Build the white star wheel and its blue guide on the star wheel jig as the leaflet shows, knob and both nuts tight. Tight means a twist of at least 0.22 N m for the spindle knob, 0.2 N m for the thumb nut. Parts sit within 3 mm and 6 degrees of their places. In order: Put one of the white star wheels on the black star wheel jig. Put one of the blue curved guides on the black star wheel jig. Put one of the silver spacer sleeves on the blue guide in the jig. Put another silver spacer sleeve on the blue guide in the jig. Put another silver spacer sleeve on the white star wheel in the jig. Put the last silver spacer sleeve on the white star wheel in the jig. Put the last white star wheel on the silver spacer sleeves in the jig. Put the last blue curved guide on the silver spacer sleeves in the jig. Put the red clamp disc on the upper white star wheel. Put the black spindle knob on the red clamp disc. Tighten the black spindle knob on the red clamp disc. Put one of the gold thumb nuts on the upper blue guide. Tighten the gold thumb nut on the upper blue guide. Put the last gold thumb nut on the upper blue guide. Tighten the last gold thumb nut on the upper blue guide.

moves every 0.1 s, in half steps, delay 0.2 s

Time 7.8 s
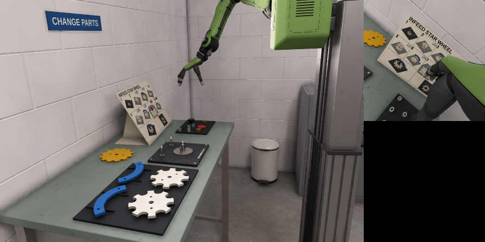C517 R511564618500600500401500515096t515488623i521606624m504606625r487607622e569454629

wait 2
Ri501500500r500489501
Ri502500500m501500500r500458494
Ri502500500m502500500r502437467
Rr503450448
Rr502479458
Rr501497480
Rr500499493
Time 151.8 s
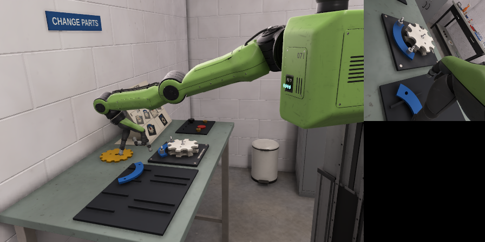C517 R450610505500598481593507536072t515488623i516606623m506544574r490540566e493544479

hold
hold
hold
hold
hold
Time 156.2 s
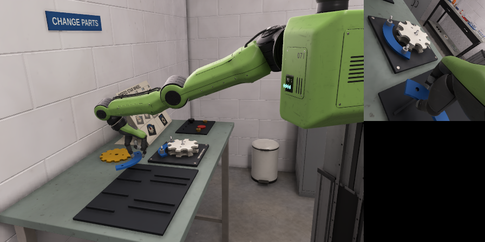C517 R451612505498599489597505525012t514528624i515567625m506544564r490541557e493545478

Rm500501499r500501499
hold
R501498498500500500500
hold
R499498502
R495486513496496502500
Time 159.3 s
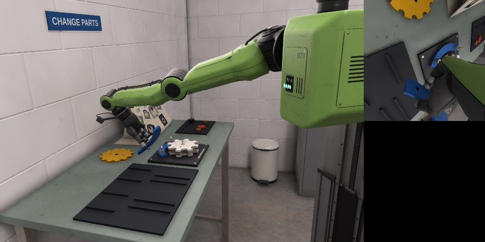C517 R461606504558560445518556581012t516529624i515567625m506545563r490543556e495544483

R509500489479468497500
R507502488479470497500
R508504486479470497500
R511506485478470494500
R512508484478470494500t504534486
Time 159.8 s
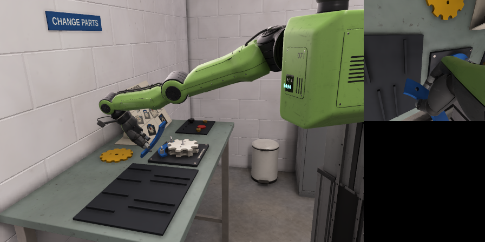C517 R463606502573549453499570572012t516529624i515567625m506545563r490543556e494545482

R512508484478470494500
R510510483480470495500
R508510486481472496500
R502514501496482502500
R496518514511494509500
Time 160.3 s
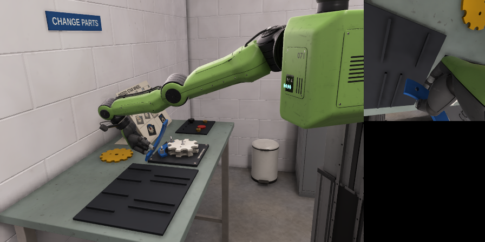C517 R466608498586537466485583555012t516529624i515567625m506545563r490543556e494547479

R492518521520502514500
R492512521520506514500
R493510519520508514500
R493508519520508514500
R494506518518508513500
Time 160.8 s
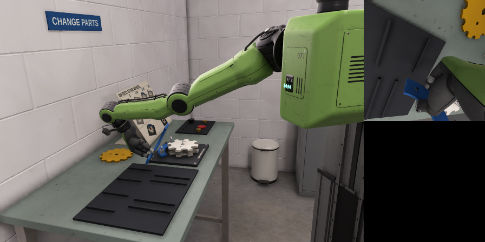C517 R465612502585546475476577559012t516529624i515567625m506545563r490543556e499556480

R497504517518506513500t503534486
R498504515517506514500
R497504512517506514500
R498502511517506514500
R498500511517504514500
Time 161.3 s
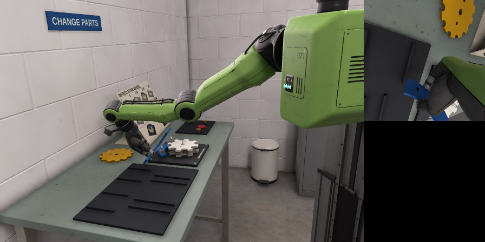C517 R464614507576561479471561574012t515528624i515566625m506545563r490543556e506564484

R499500509514504515500
R500500507514504515500
R501498505514504515500
R502498504514504515500
R503496502513504517500
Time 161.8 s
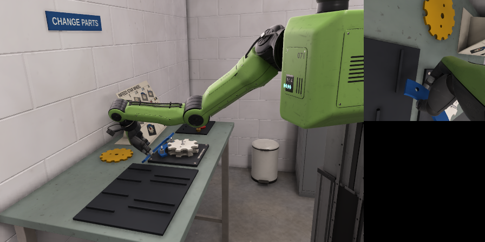C517 R463615509567573485468547582012t514528624i515566625m506545563r490543556e512569486

R504496500513502517500
R506490497515502522500
R509488492518504529500
R516484484518504533500
R520482477515502534500
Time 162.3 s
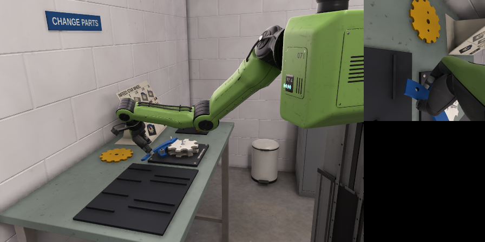C517 R463615510554584494463530588012t514528624i515566625m506545563r490543556e520574490

R525480468512498535500
R528476463508498535500
R534474457506498534500
R535474456503496532500
R523484469501496519500
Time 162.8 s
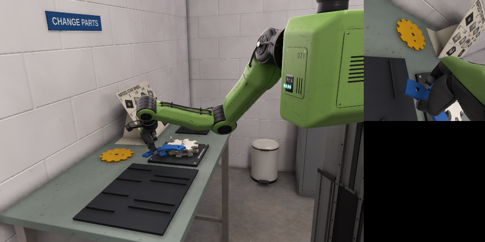C517 R468610504524597505459505591012t514528624i515566625m506545563r490543556e536580496

R507494488
hold
hold
hold
R522486474497498512500
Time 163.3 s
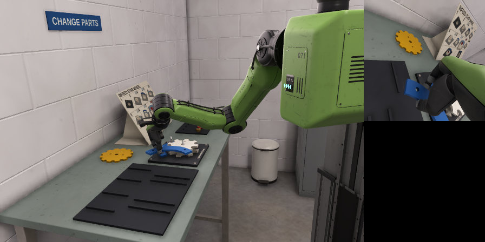C517 R472607498509599507456498590012t514528624i515566625m506545563r490543556e544581499

R540474454495496525500
R534480464497496521500
hold
hold
R497502498499500497500
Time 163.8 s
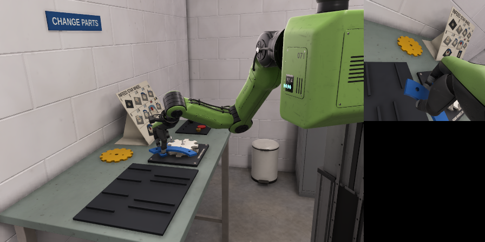C517 R478603492497600505455494589012t514528624i515566625m506545563r490543556e551581502

hold
hold
hold
hold
B499500501
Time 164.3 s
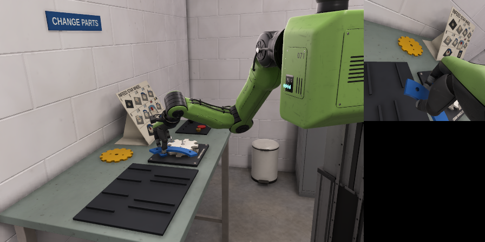C517 R477603491498600505455495589012t514528624i515566625m506545563r490543556e550582502

B497500505
B494500512
B490500520
R500498500 B485500528
B482499535
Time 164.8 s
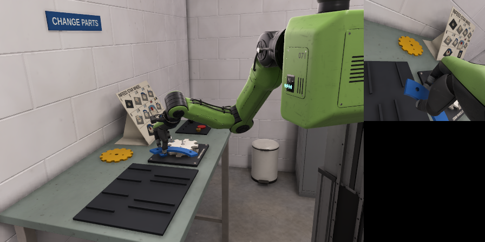C517 R478604491498600505454495589012t514528624i515566625m506545563r490543556e551582501

B479499542
R501498498 B475499548
B471498555
B468497563
R501500498 B465497567
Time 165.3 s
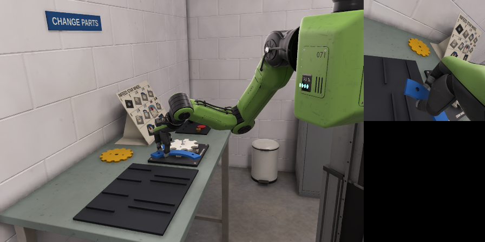C517 R480603479497600504444495583012t514528624i515566625m506545563r490543556e551582498

B463496569
R500500500 B460496573
B457495576
B455495578
R502498501499498502500 B453495580
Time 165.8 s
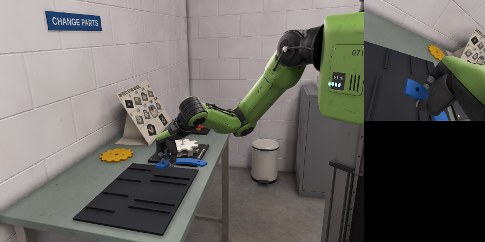C517 R485603459496600504428495569012t514528624i515566625m506545563r490543556e551582493

B452495580
R500500500 B450494582
B449494584
B447494584
B447494584
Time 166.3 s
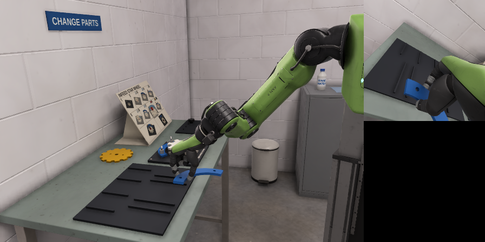C517 R499603434495600502411494545012t514528624i515566625m506545563r490543556e552581485

B446494585
B447494585
B447494584
B447494584
B447495584
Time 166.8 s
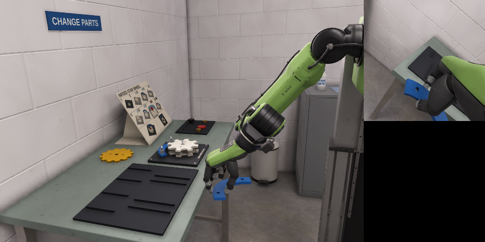C517 R526603411494600500401494511012t514528624i515566625m506545563r490543556e559582477

B448495582
B450495580
B451495578
B452495575
B454496571
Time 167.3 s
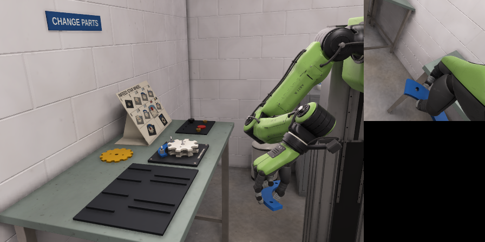C517 R556603400495600498402494479012t514528624i515566625m506545563r490543556e566582473

B457496567
B459497563
B461497558
B464497554
B466498550
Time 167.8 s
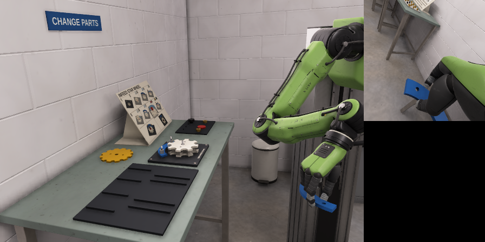C517 R580603397495600497411494455012t514528624i515566625m506545563r490543556e571582471

R500500500 B469498544
B472498539
B476499534
B479499527
B483499523
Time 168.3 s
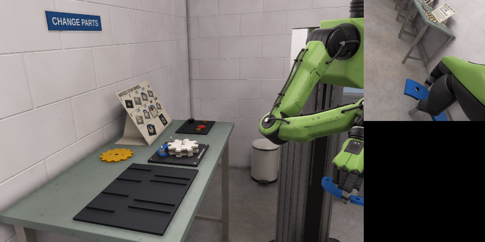C517 R601603400496600496422494438012t514528624i515566625m506545563r490543556e576581470

R500500500 B486499519
B490500514
R500500500500502500500 B493500510
hold
B499500501
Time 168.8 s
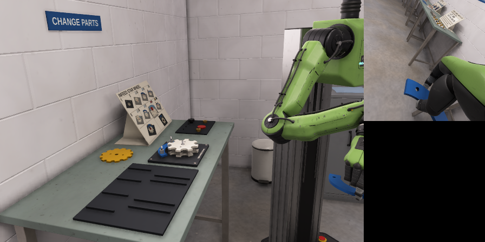C517 R608603404496600496428494431012t514528624i515566625m506545563r490543556e578581471

B500500496
B500500490
B501500483
B500500477
R500500500 B500500471
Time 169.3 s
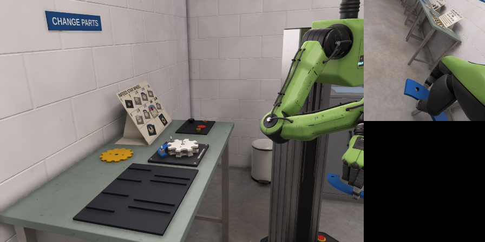C517 R607603405496600496426494433012t514528624i515566625m506545563r490543556e577581473

B500500464
R499500502 B500500458
B500500453
B500500448
B500500443
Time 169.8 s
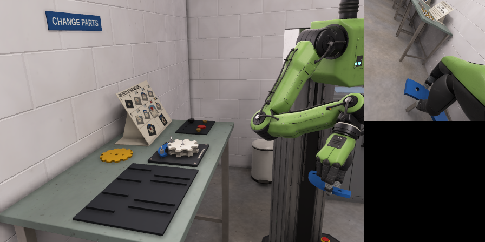C517 R592603411496600496419494441012t514528624i515566625m506545563r490543556e570581482

B499500439
R499500502 B499500434
B499500429
B500500426
B500499424
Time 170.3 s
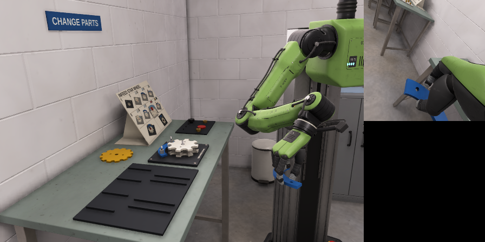C517 R563604429495600497408494462012t514528624i515566625m506545563r490543556e558581505

B500499421
B499499418
B499499415
B499499413
B499499412
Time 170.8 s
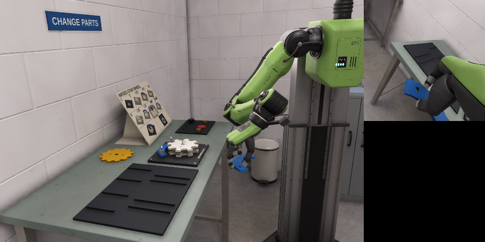C517 R535604458494600499401494490012t514528624i515566625m506545563r490543556e552581534

R500498500 B499499411
B499499411
B499499411
B499499410
B499499411
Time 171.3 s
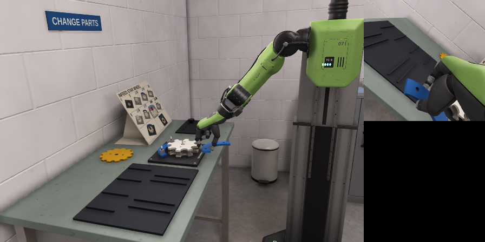C517 R517604495494600501402494519012t514528624i515566625m506545563r490543556e554581559

B499499413
B499499415
B499499417
B499499418
B499499421
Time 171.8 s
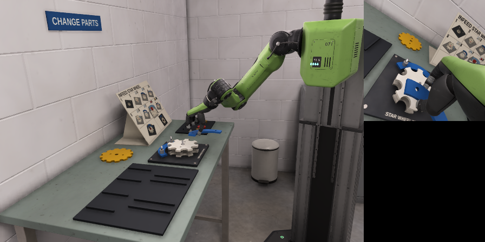C517 R511603544495600503414494551012t514528624i515566625m506545563r490543556e569581594

Rt505534486 B499499424
B499499429
R500500500501500498500 B499499433
B499499437
B499498441
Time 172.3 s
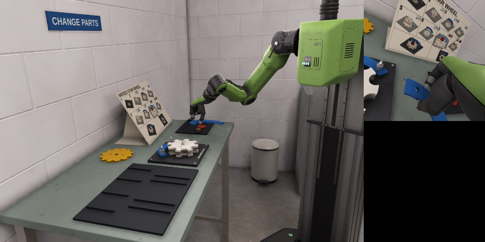C517 R516603579495600504430494571012t515528624i515566625m506545563r490543556e583581611

B499498445
R501498498 B499498450
B499498456
B499498461
B499498467
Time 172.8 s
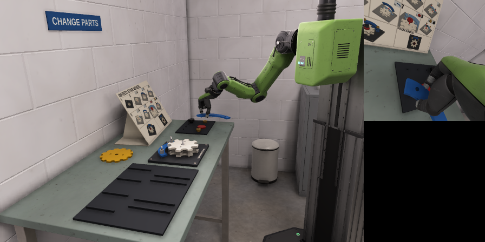C517 R528604606497600505447494584013t515528624i515566625m506545563r490543556e600581623

B499498473
B498498479
B498498484
R499498497 B498498490
hold
